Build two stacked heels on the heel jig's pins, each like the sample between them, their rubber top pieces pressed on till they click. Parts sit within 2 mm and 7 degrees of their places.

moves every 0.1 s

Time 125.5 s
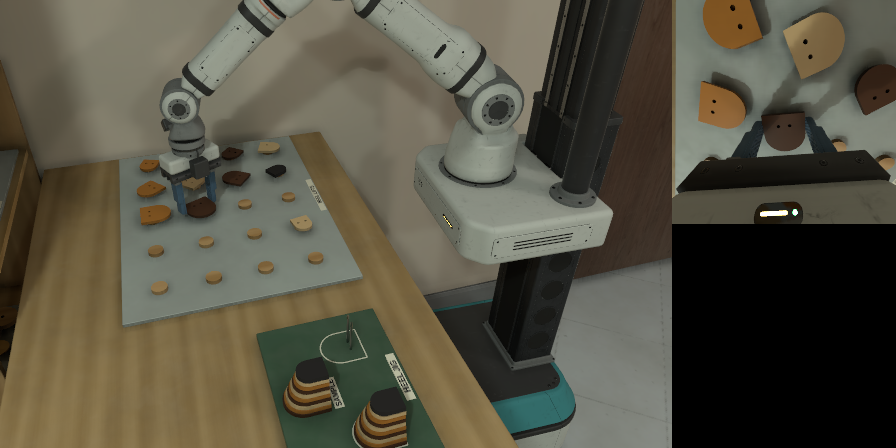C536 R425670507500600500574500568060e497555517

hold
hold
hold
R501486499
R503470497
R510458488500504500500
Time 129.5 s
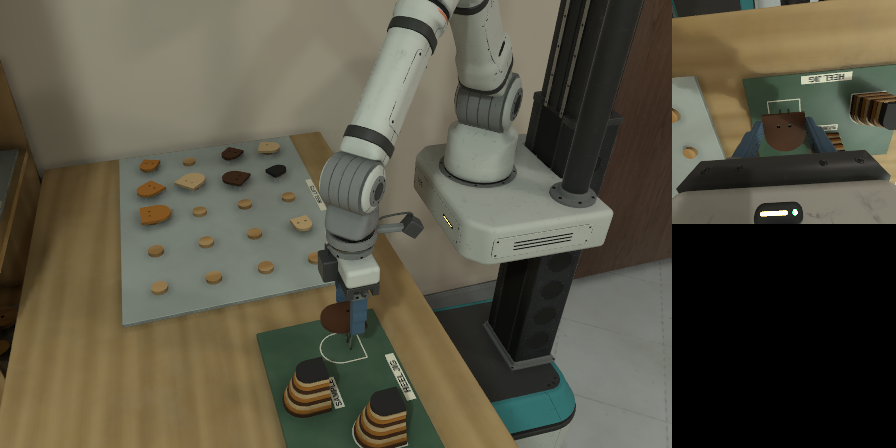C536 R503657412500600500530500404060e541541474

R500514500
R500520500
R500526501
R500528501
R501522501
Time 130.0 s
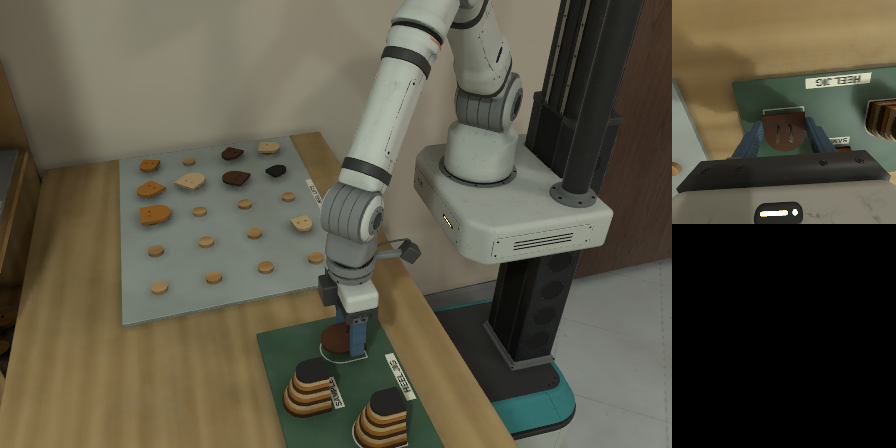C536 R503669412500600500530500405060e538546469

R501516501
R500508501
hold
hold
hold
R500501501501500500514
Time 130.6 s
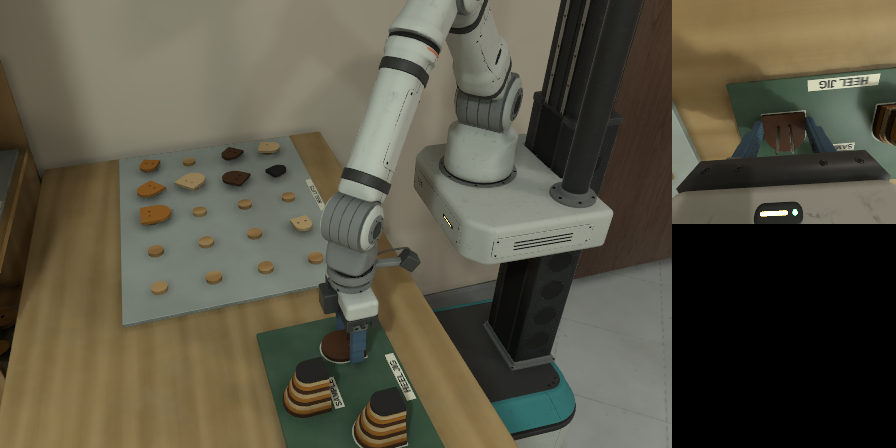C536 R503671412500600500530500405060e537547468

R500501501501500500511
hold
hold
hold
hold
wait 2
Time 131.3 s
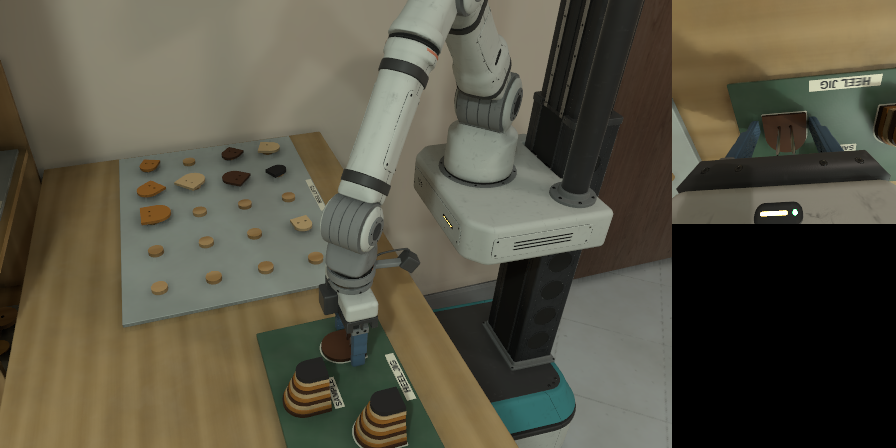C536 R503672412500600501530501405071e537548467

R500482499
R499464501
R491454508
R479457518500501499506
R465471529500506499500
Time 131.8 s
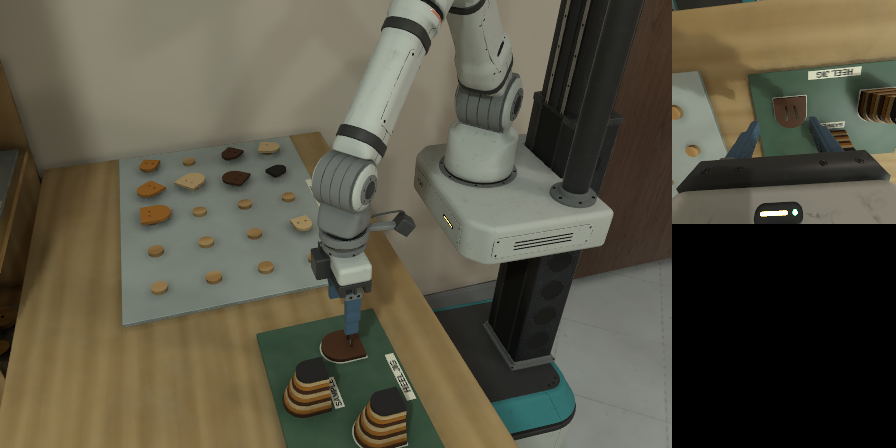C536 R499655415500600500529500404071e539540476

R456487538500514500500
R453497541501526500497
R454499539501535500500
R457500537500541501500
R460500535500543501500
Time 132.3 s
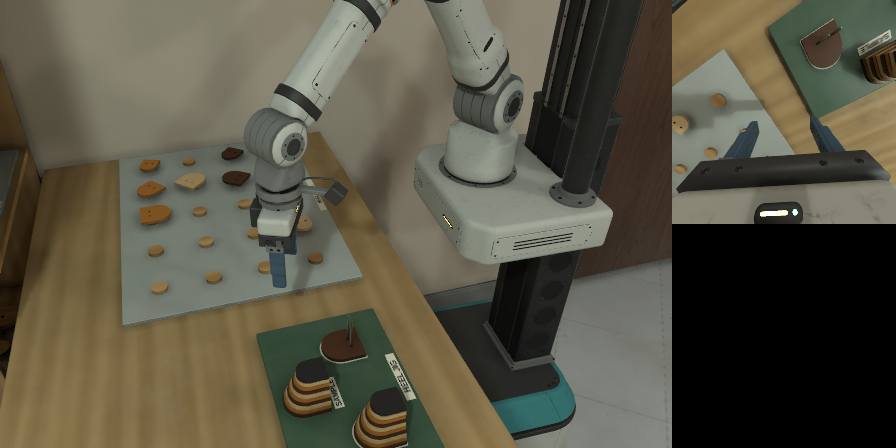C536 R475651435500600500479500402074e529539487

R462500533500543500500
R462500532500543500500
R462500533501543500500
R461500533501542501500
R462500533500542501500
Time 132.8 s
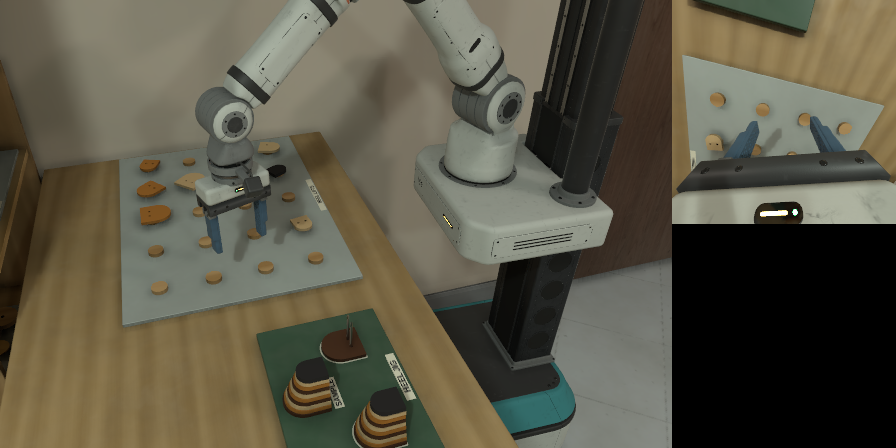C536 R454651453500600500415500447074e519541494

R462500533500543500500
R462500533500543500500
R462501533500543500500
R462500533500543501500
R462500533501543501500
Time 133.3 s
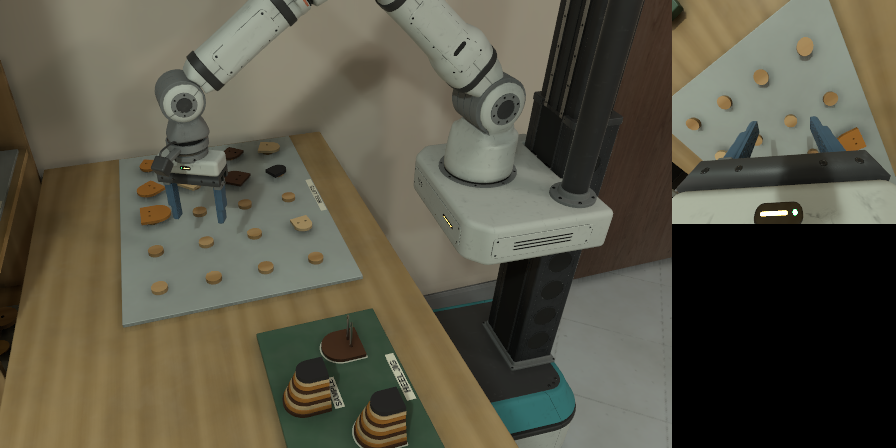C536 R434652471500600500403500525074e508547501

R462501533501543500500
R461503533500543500500
R459506536500542500500
R458510537500538501500
R461516534500529501500
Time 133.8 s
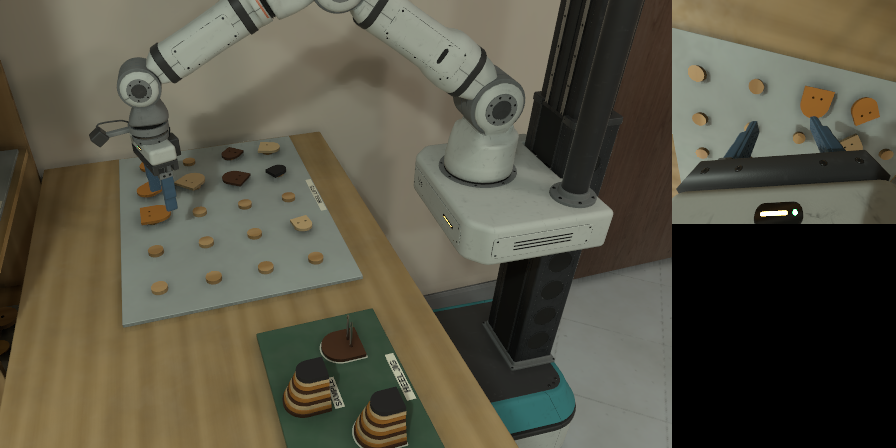C536 R412654489500600500448500586074e495559509

R467521529500519500500
R478523519500509500500
R489521510
R497512503501500501500
hold
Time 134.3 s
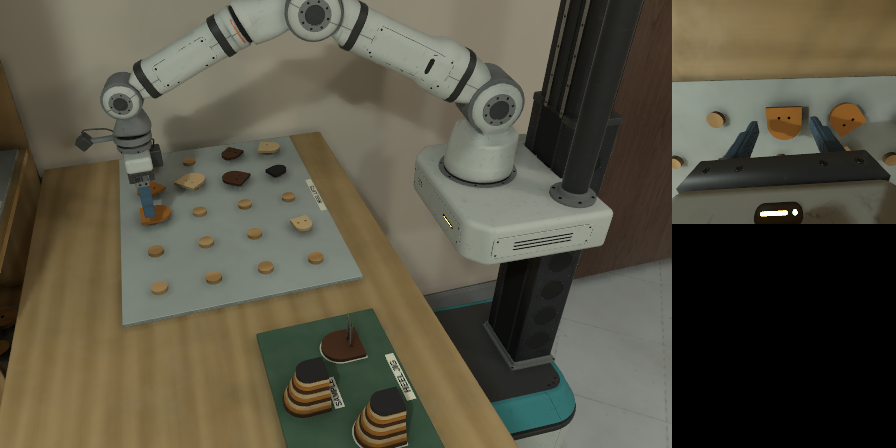C536 R402664498501600500465500594074e486571513

hold
R500499500
hold
hold
R500507500
R500513500
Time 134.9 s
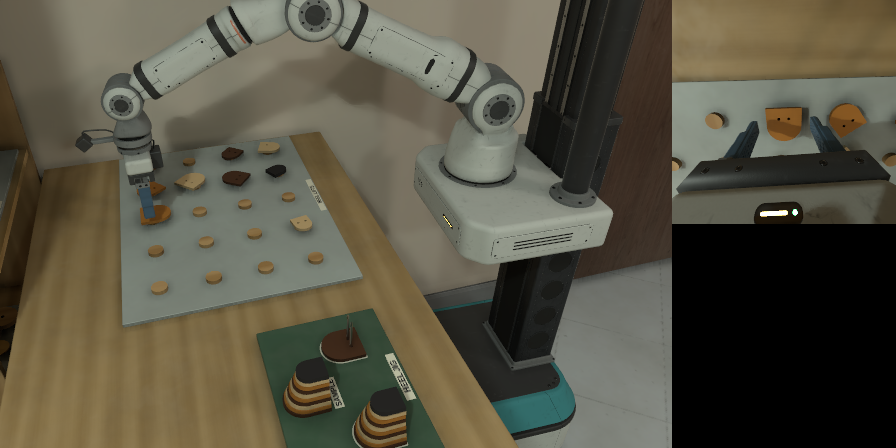C536 R402665498500600500464500593074e486571513

R500515500
R500511500
R500506500
hold
hold
R500499500500500500473
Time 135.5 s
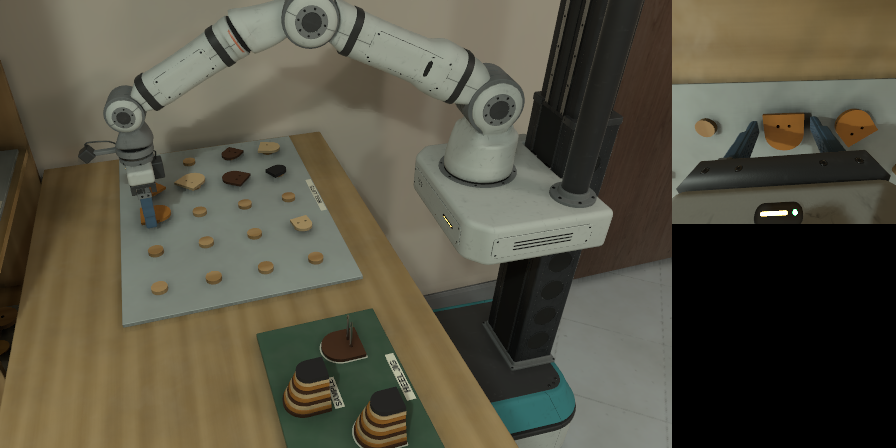C536 R402670498500600500464500593074e485574513

hold
hold
hold
hold
hold
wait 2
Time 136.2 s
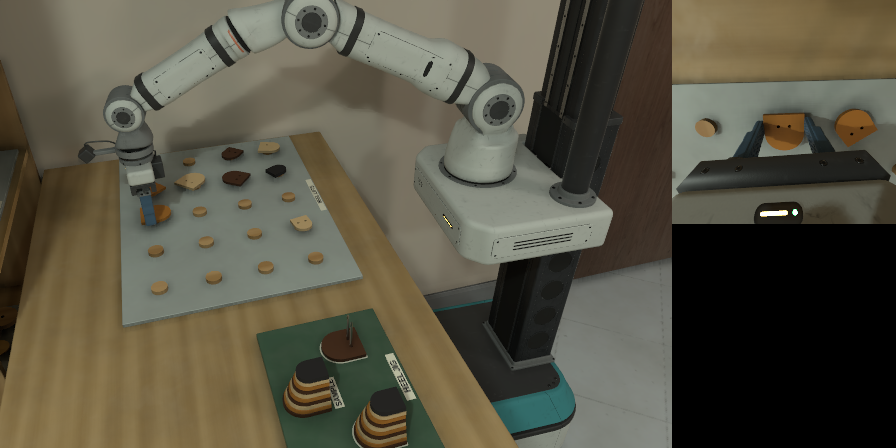C536 R402670498500600500464500593057e485574513

R501485499
R504470497
R513458489500495500500
R523457481500487500500
R533462471500476500500
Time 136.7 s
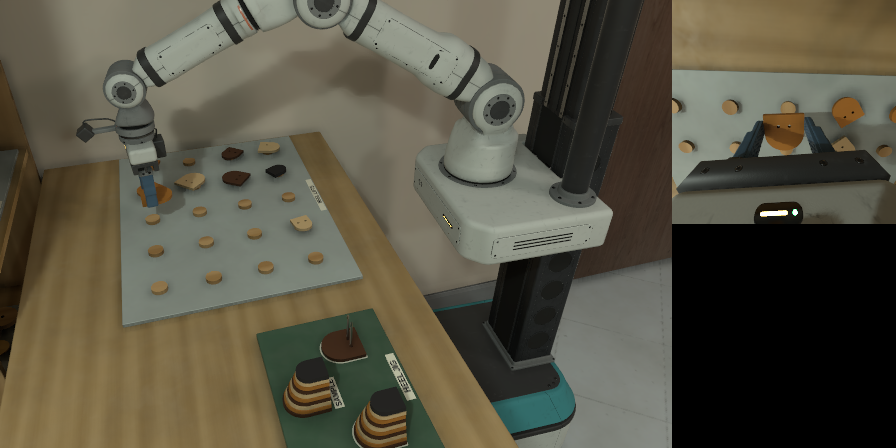C536 R407655494500600500456500590057e491563511

R541471465500467500500
R543481463500460499500
R542488464500457499500
R541494464500456499500
R542496464500456500500
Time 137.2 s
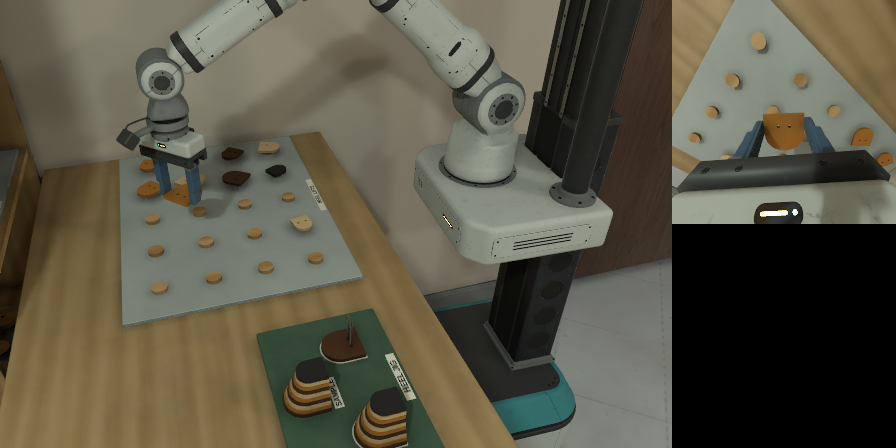C536 R429645475500600501408500538057e507547504

R542497464500457500500
R542498464500457499500
R541500464500456499500
R541500464500456499500
R542499464499457500500
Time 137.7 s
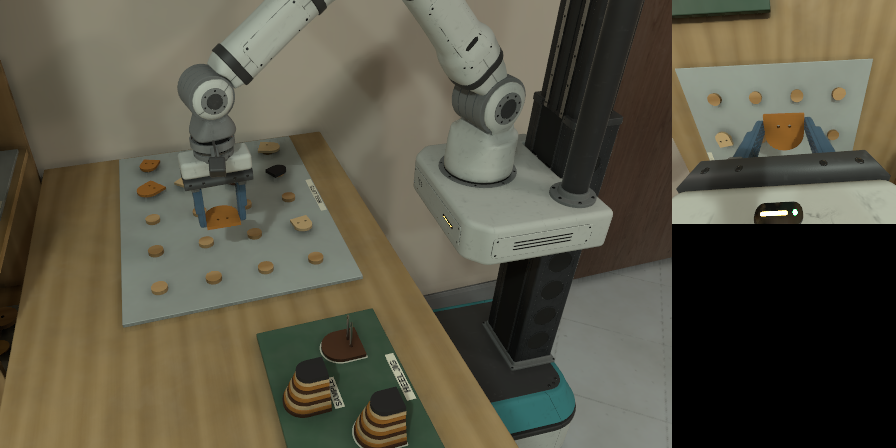C536 R451645456500600501409500459057e520540496

R542499464499457500500
R542500464500456500500
R541500464500456499500
R542500465500456499500
R542499464500457500500
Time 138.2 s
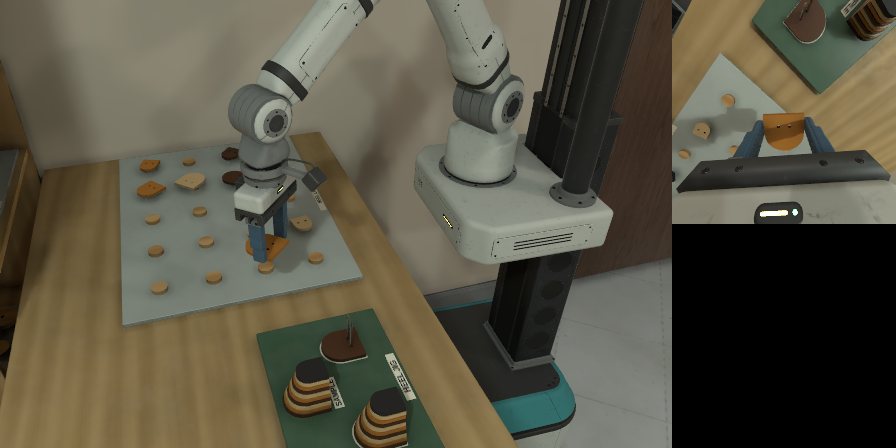C536 R474645437500600500468500405057e531537489

R545499462500458500500
R546500460500462499500
R544500462499471499500
R540500466499482500500
R532499474500491500500
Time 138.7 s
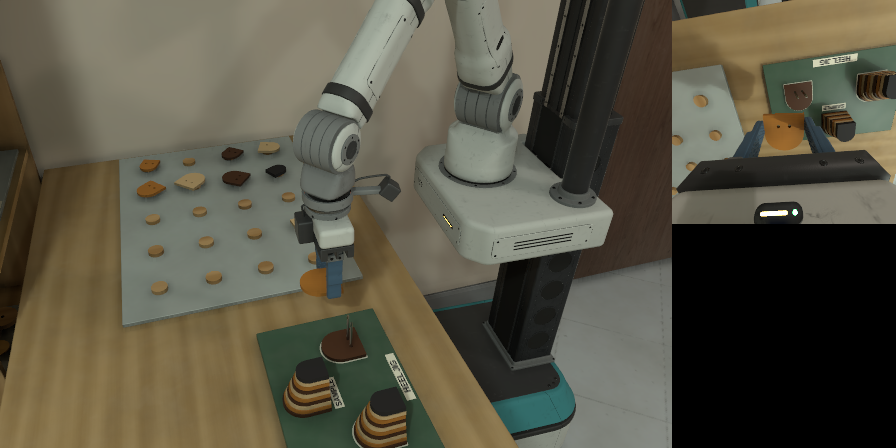C536 R497645417500600500527500404057e541536481

R522499481
R511500490
hold
hold
hold
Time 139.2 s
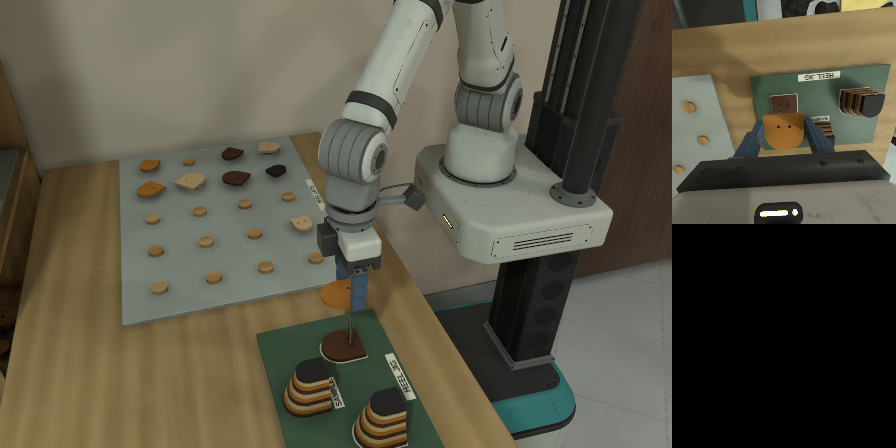C536 R503645412500600500530500405057e543537478

hold
R500512500500498500500
R500523500500497500500
R500527500
R500523500
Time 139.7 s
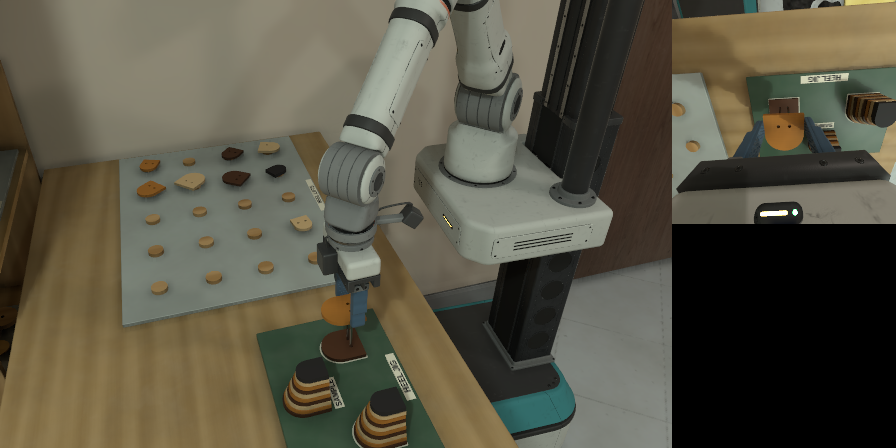C536 R503654412500600501532501405057e541539475

R500517500
R500511500
R501513501
R500518501
R500524500
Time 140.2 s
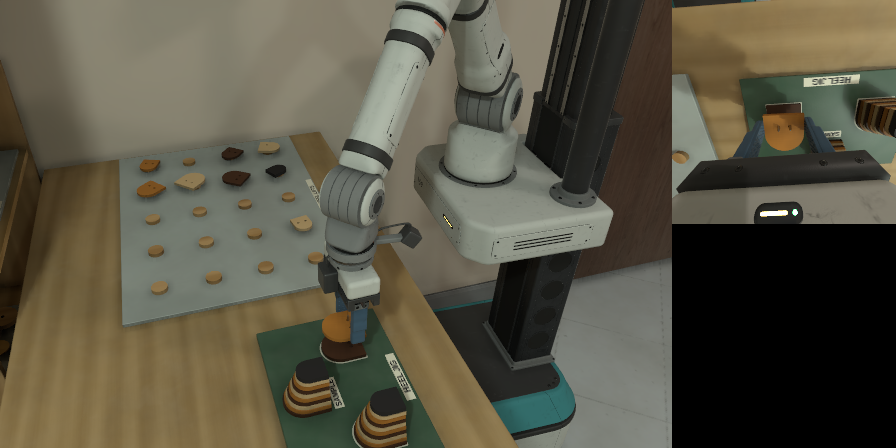C536 R503662412500600500532500405057e539543472

R500525501
R500520501
R500514501
R500508501
hold
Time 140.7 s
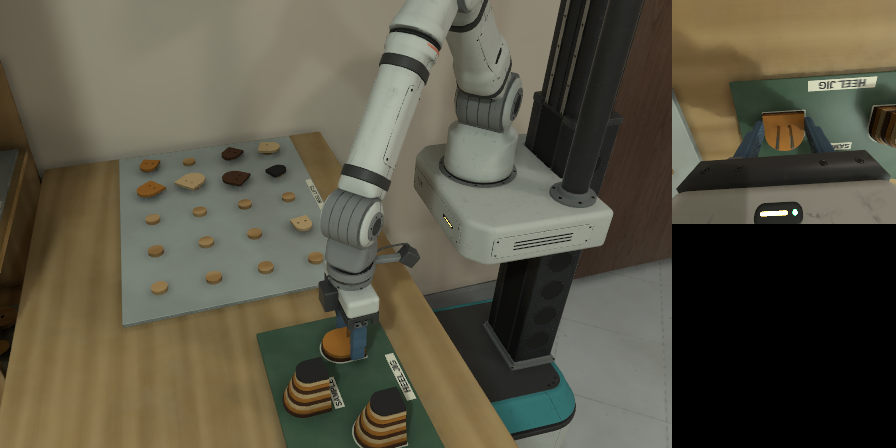C536 R503670412500600500532500405057e537547468

hold
R500501501501500500515
R500501501501500500511
hold
R500500500500500500500
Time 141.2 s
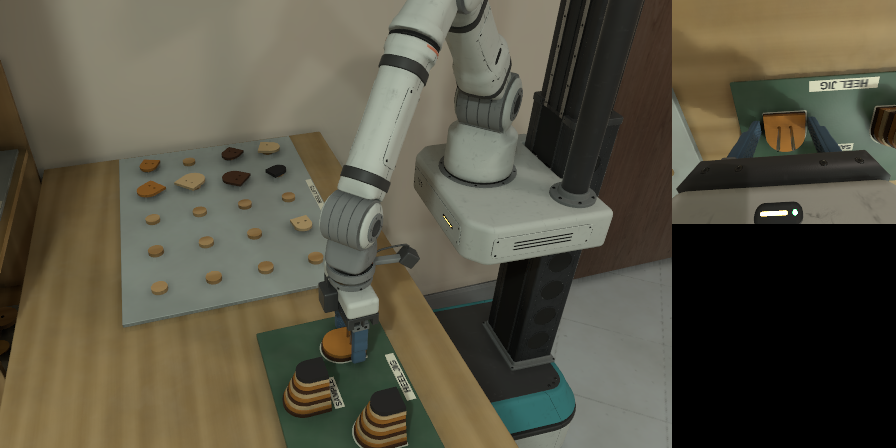C536 R503670412500600500532500405068e537547468

R500499499
hold
hold
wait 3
R500482500
R498464502
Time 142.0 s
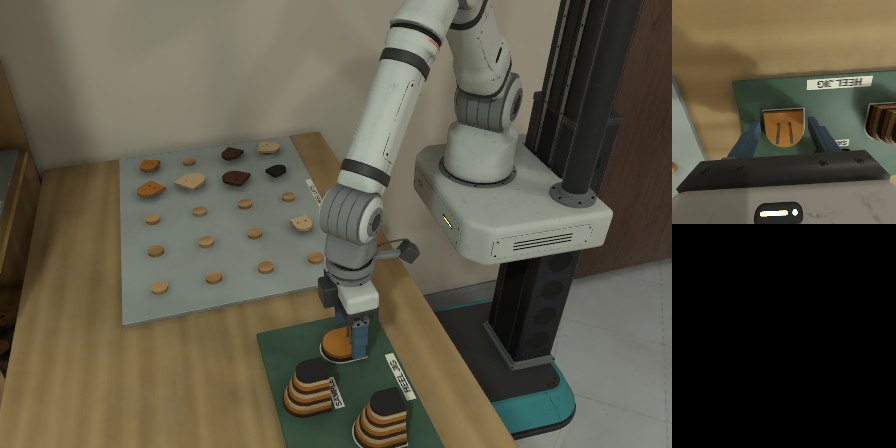C536 R503665412500600500532500405068e537546469

R491456513
R481460526500501500500
R470474539500505500500
R464489549500511500500
R461498553501520500500
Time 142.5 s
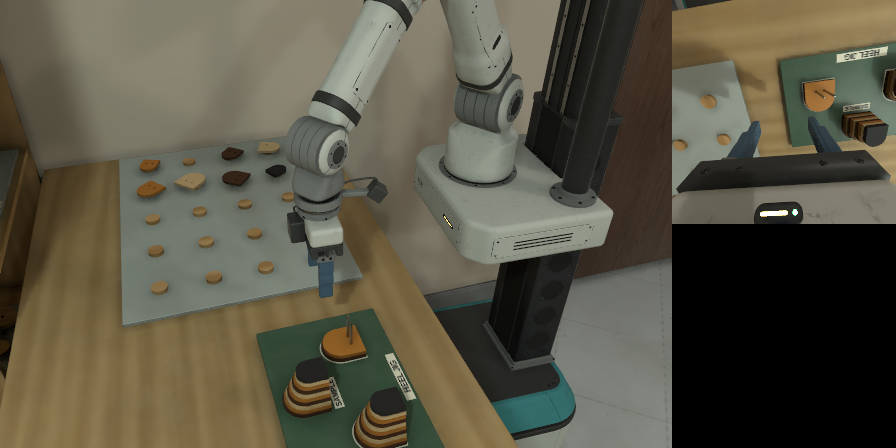C536 R489651430500600500521500402068e537536484

R460500553501528500500
R460500553500534500500
R461500554500538500500
R461500554501540500500
R461500554501540500500
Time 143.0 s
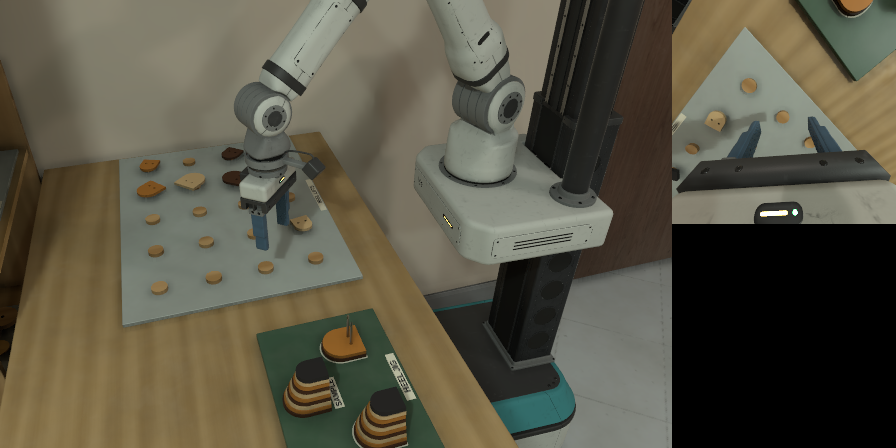C536 R468651459501600500456500410068e529534497

R460500553501539501500
R460500553501539501500
R460500553501540500500
R460501554500540500500
R460500554500539501500
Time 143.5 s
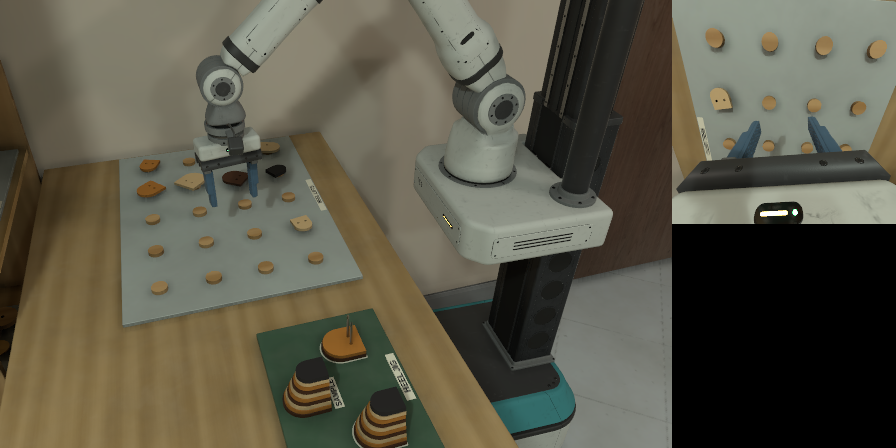C536 R447651487500600499407500463068e518537509

R461500553501539501500
R461501553501539500500
R461503553501539500500
R461506553500535500500
R462510551500530501500
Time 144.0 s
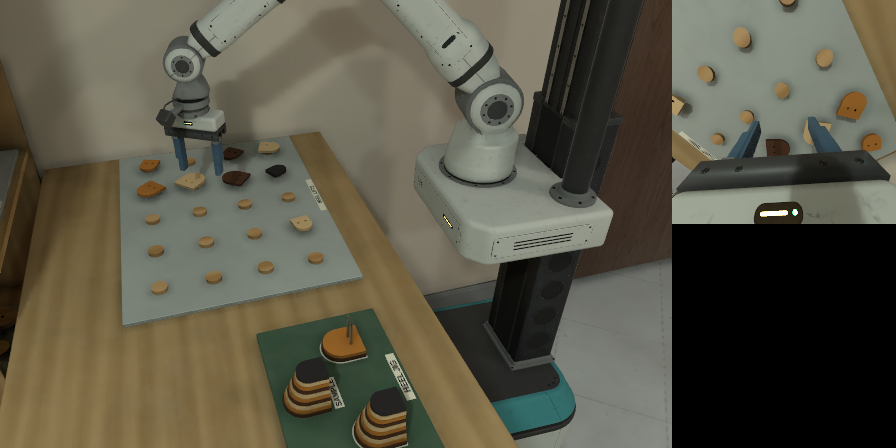C536 R426653516501600499405501531068e506545521

R466516546501521501500
R472521538501513500500
R482523524
R491521512500502501500
R497512503
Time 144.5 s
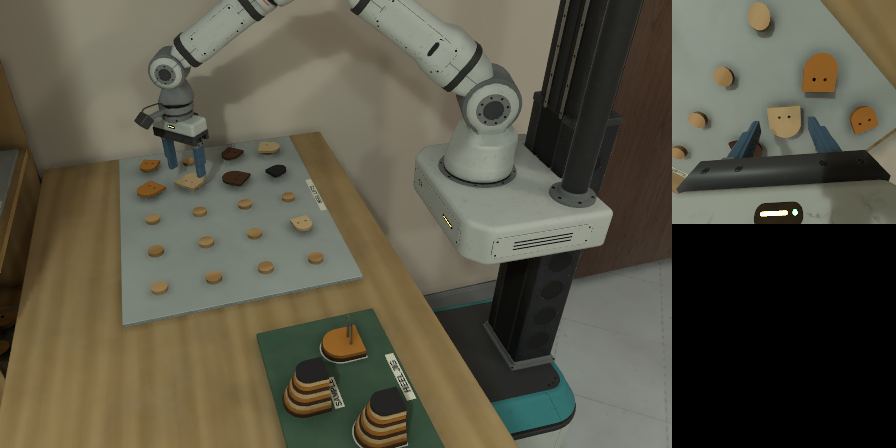C536 R416663530500600500412500547068e494557529

R500504501
hold
hold
hold
R500508499
R500515499
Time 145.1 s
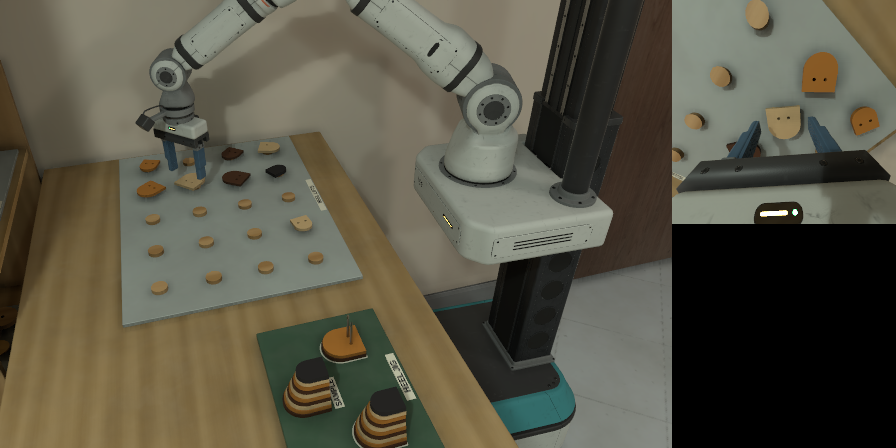C536 R415665530500600500412500547068e494557529

R500516499
R500511500
R500506500
hold
hold
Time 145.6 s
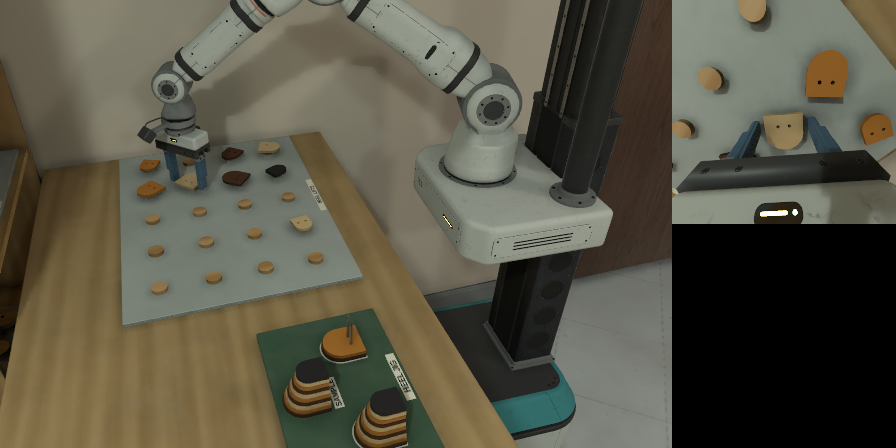C536 R415670530500600500412500547068e492560529

R500499500500500500475
hold
hold
hold
hold
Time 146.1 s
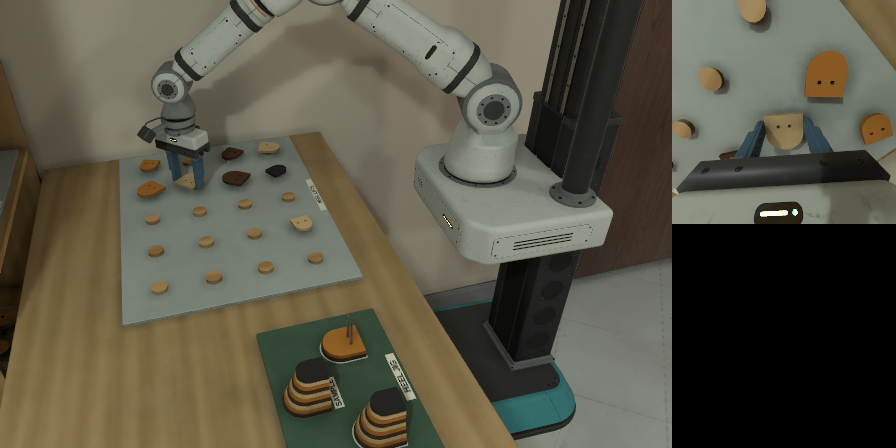C536 R415670530500600500412500547054e492560529

hold
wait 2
R501486499
R503472497
R509460488500497500500
R516458477500493500500
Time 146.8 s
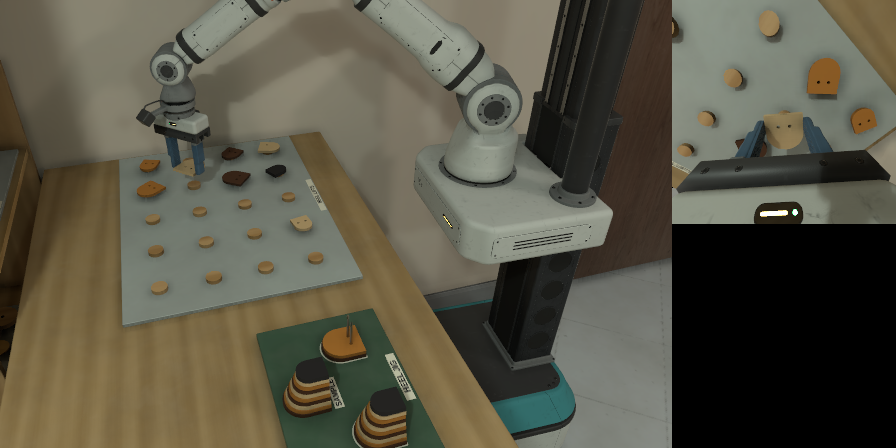C536 R418658526500600500410500544054e496554528

R525462465500486500500
R533471456500478499500
R537480451500471499500
R538487449500467500500
R538493448500465500500
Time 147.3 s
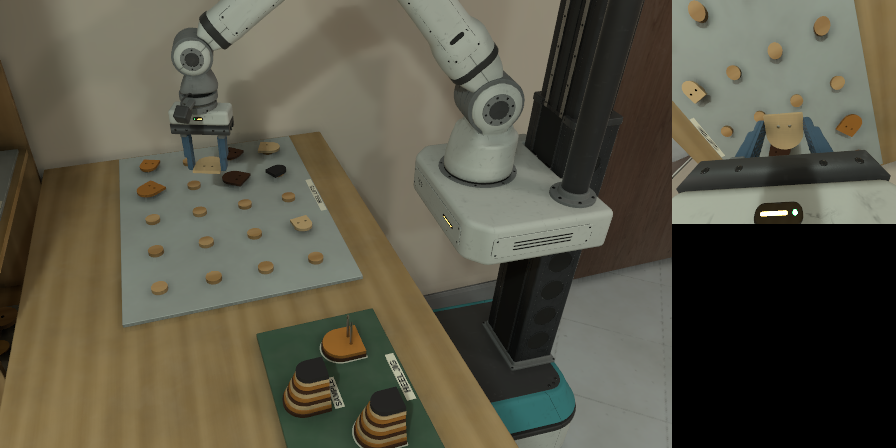C536 R436646502499600500400499498054e512540518

R538496447500464499500
R538499447500464499500
R539500448499464500500
R539500448499464500500
R539499447500464499500
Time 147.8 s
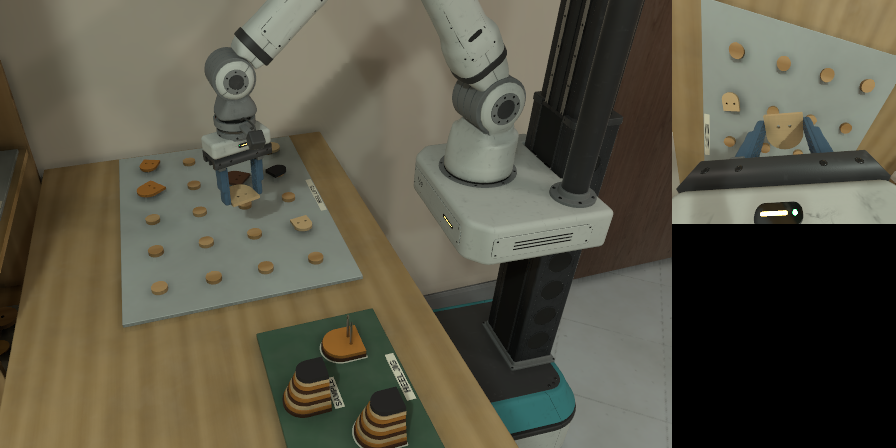C536 R457645474499600500423500436054e524534507

R538500447500464499500
R538500447500464500500
R539500448499464500500
R539500448499464499500
R538500448500464499500
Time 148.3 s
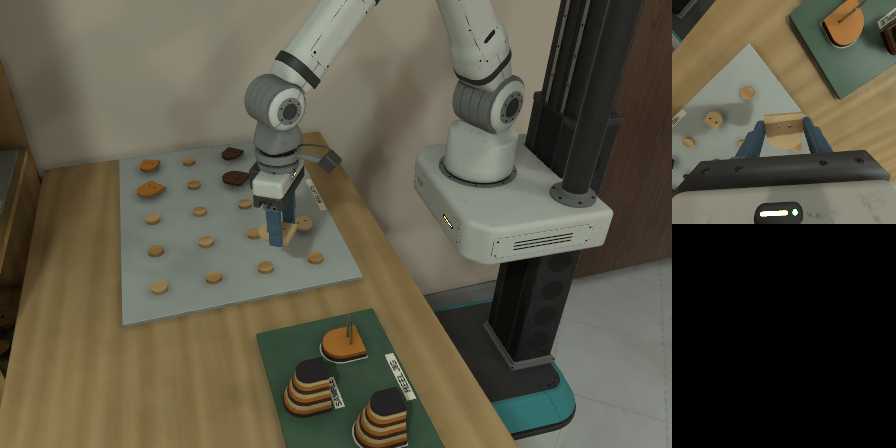C536 R477645446500600500480500402054e534532496

R538500447500465500500
R539500447499469500500
R538500448499474499500
R535500453500482499500
R530500458500489500500
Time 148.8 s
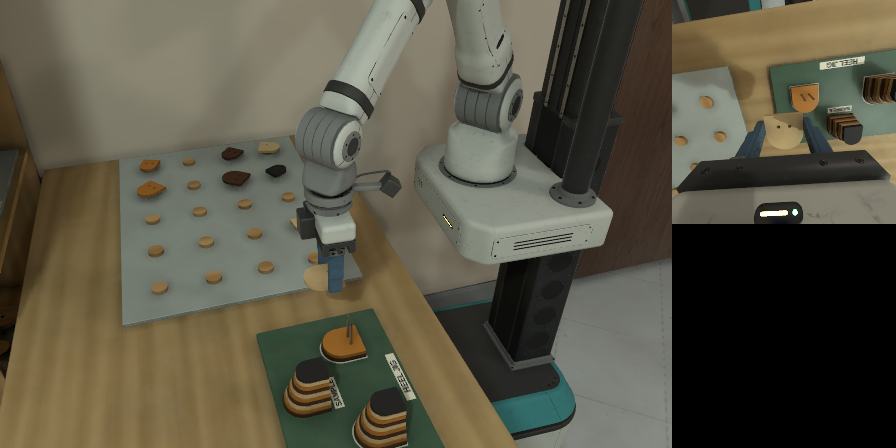C536 R497645420500600501528501404054e541535483

R524500468499495500500
R516500478
R508500489
hold
R500500500
hold
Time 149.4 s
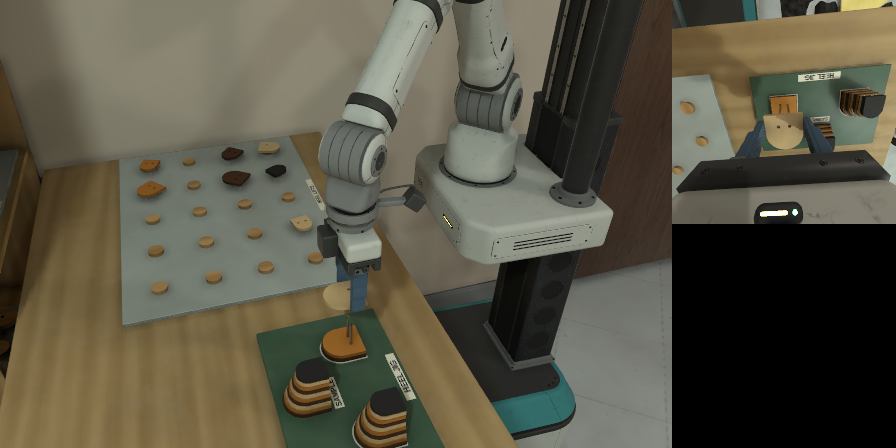C536 R503645412500600500530500405054e543537478

hold
R500511500
R500522500501499499500
R500526500
R500522500
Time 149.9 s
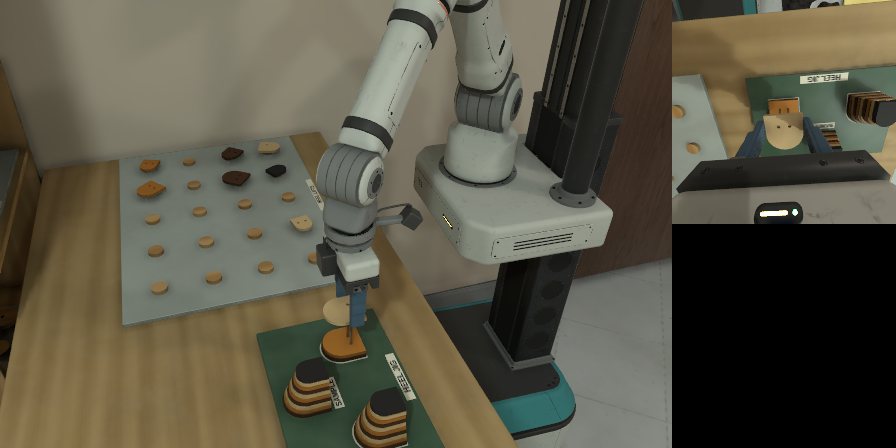C536 R503654412501600501531501405054e541540475

R500515501
R500511500
R500512500
R501516500
R500520500
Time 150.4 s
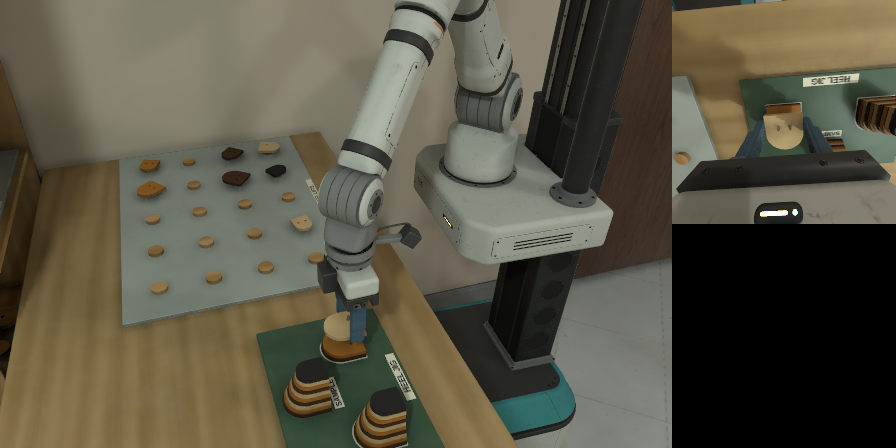C536 R503662412501600501531501405054e539543472

R500521500
R500517501
R501512501
R500506500
R500502500500500501500
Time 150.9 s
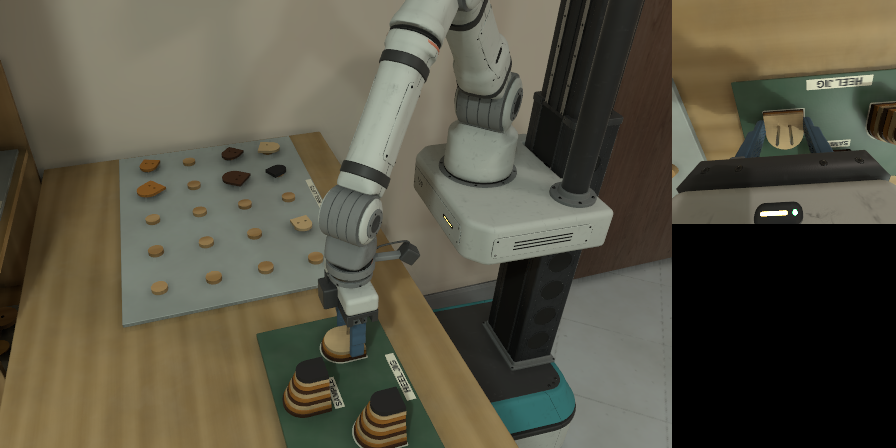C536 R503668412501600501531500405054e537546469

hold
hold
R500501500500500500514
R500501500500500500512
hold
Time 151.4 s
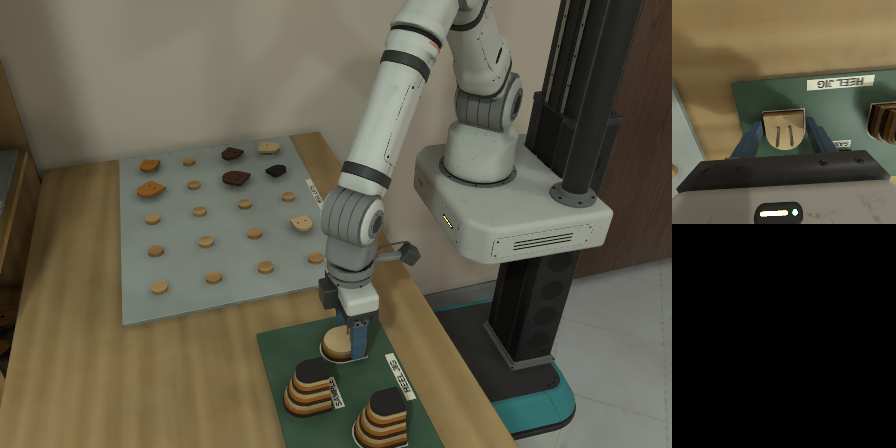C536 R503669412500600501531500405067e537546469

R500500500
hold
hold
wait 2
R500481500
R498464503
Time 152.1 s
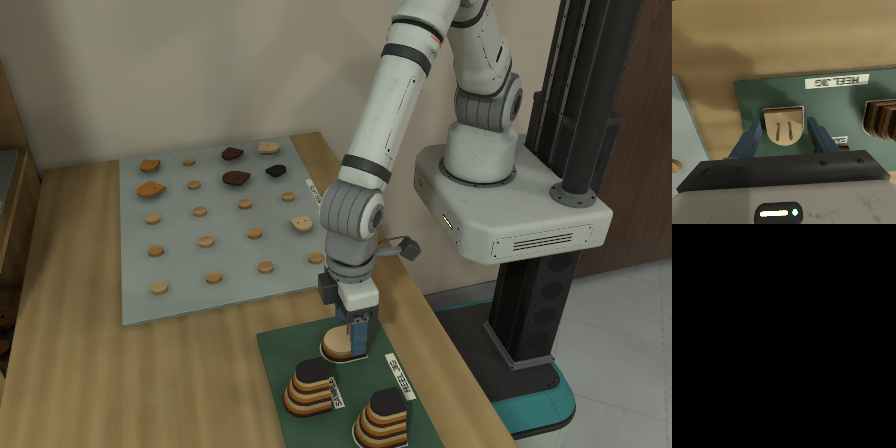C536 R503664412500600500531500405066e538545470

R492458518
R483465534
R475478548500502499500
R472491557500504500500
R470499560501507500500
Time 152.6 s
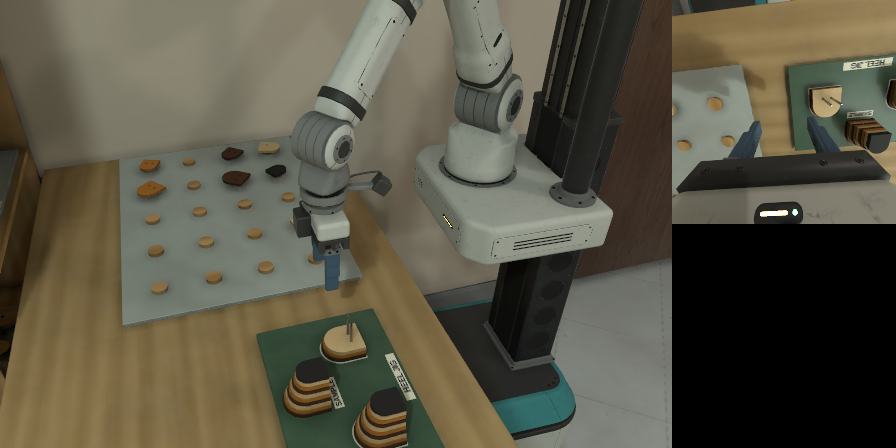C536 R492651434500600500527500404066e539534486

R470500561501510500500
R470500561501511500500
R470500561500512501500
R470500561500512501500
R470500561501512500500
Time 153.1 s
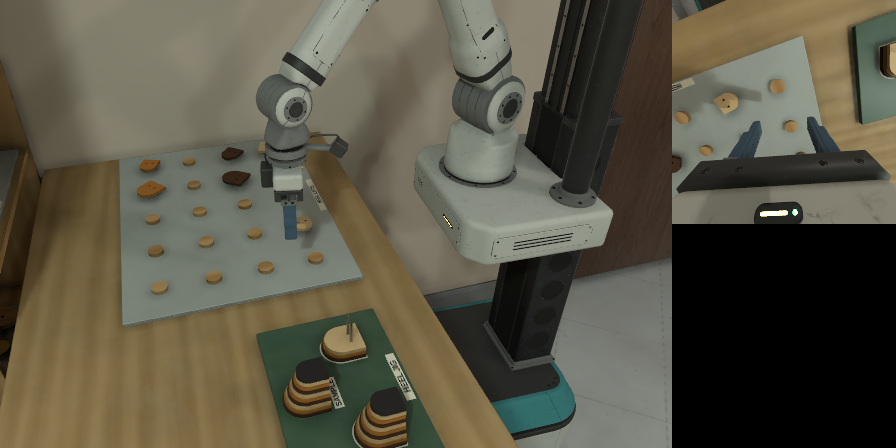C536 R476651466500600499506499400066e534530502

R470500561501512500500
R469501561501511501500
R469500561501512501500
R469500561501512500500
R470501561501512500500
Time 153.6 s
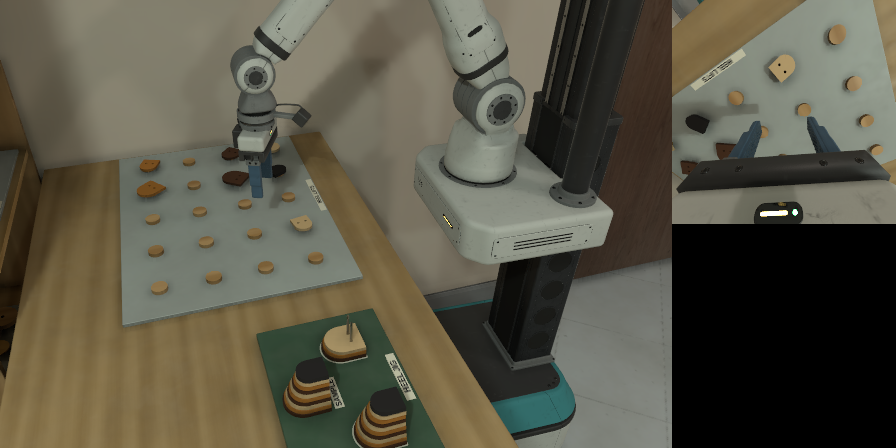C536 R460651499501600499484499401066e527531515

R470503561501512500500
R470506560501511501500
R470511559501509501500
R473516553501507500500
R478521544501504500500
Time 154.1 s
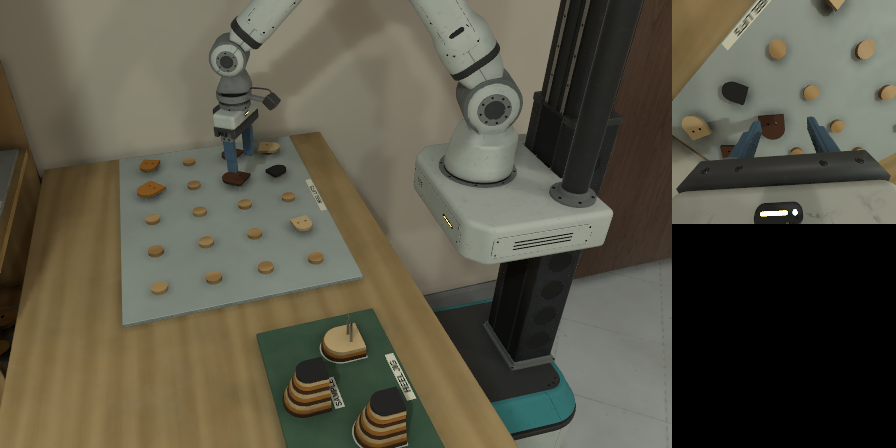C536 R445656528501600500468500405066e516536527

R486524529
R493523515500501501500
R496514505
hold
R500500500501500500500
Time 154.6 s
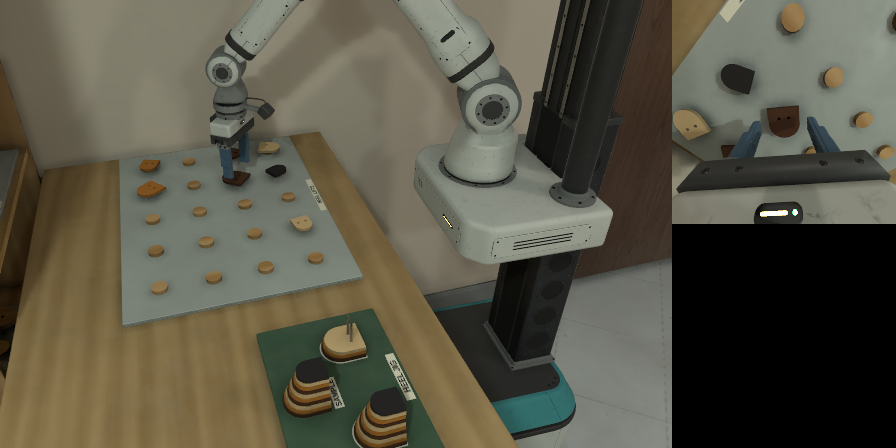C536 R442664534500600500467500406066e509542531

hold
R500500500
hold
hold
R500507500
R500515500
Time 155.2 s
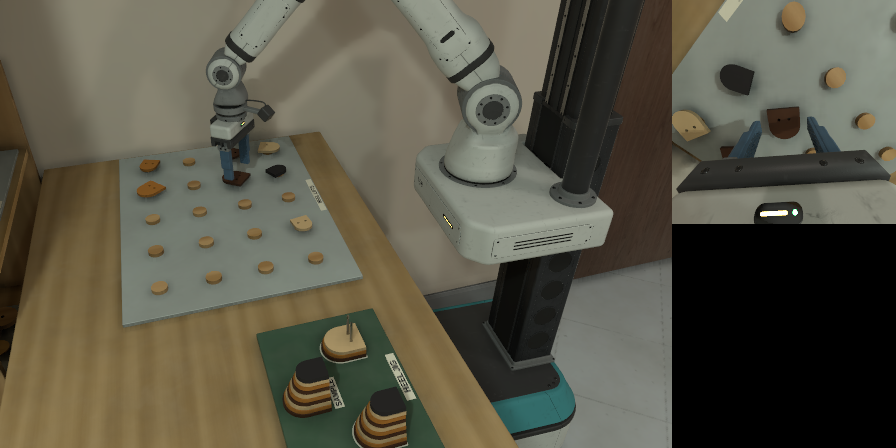C536 R442666534500600500467500406066e508542531

R500516500
R501512500
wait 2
R500500500
R500500500500500500475
hold
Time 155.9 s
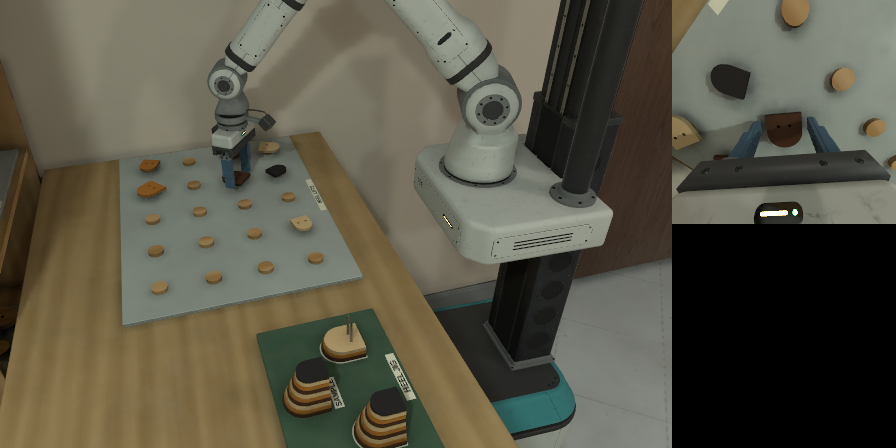C536 R442670534500600500467500406066e506545531

hold
hold
hold
hold
hold
hold
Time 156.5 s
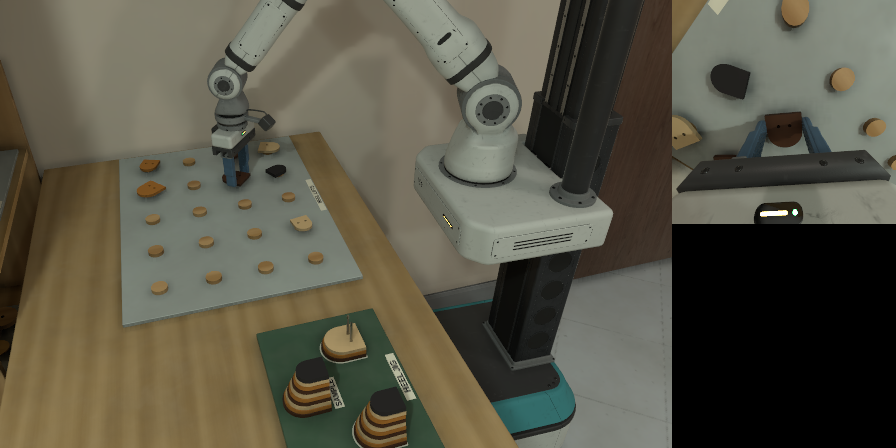C536 R442670534500600500467500406051e506545531

R501486499
R502471496500499500500
R507460485
R513458473500498500500
R520463459500495500500
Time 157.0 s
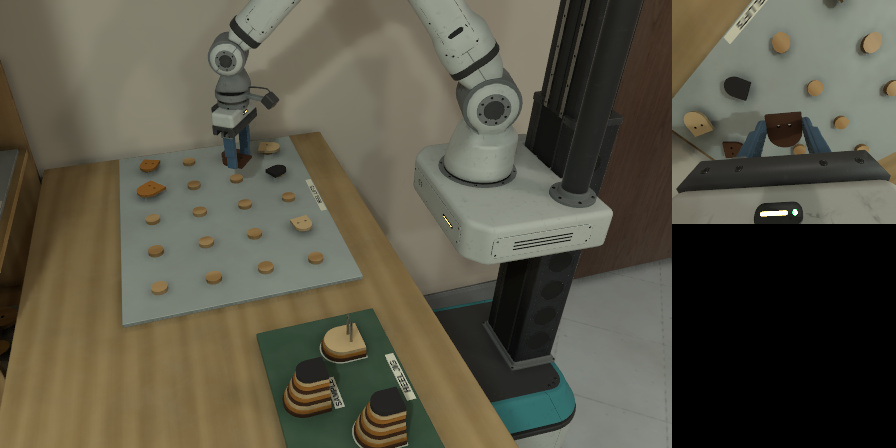C536 R446653526499600500469500405051e516537528

R525472449500493499500
R528482443499491499500
R529489441499490499500
R529494440499489500500
R529498440500489500500
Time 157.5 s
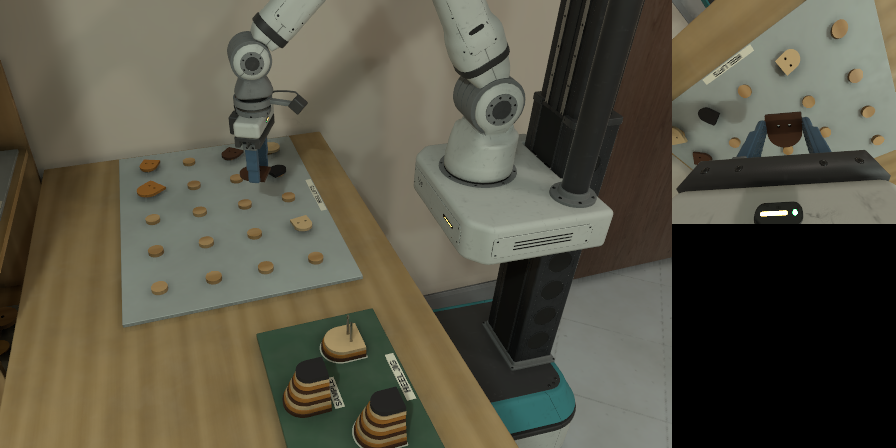C536 R461646496499600500487500401051e530529517

R529499440500489500500
R530500440499489499500
R530500440499489499500
R530501440499489499500
R530501439499489500500
